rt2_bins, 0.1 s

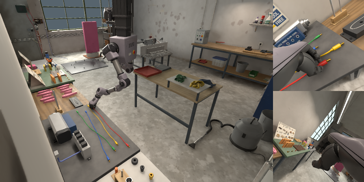R 538 -275 385, 66 -1 -75, 75 1 66, 37, tips 15 21 125, 23 73 125, 5 73 125, -11 40 66, -27 38 59. L 202 378 15, 5 -3 -100, -42 -91 1, 8, tips 14 -33 124, 21 -57 125, 5 -55 125, -11 -40 63, -27 -38 57. Base. Camera -829 1405 989, 38 -79 -48, -90 -44 1

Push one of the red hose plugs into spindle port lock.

0 128 128 128 128 128 128 155 128 128 128 128 128 128 128 128 128 128 128 128 128 128 128 126 128 133 129 128 140 255 128 128 128 128 128 128 128 128 128 128 128 128 128 128 127 128 128 128
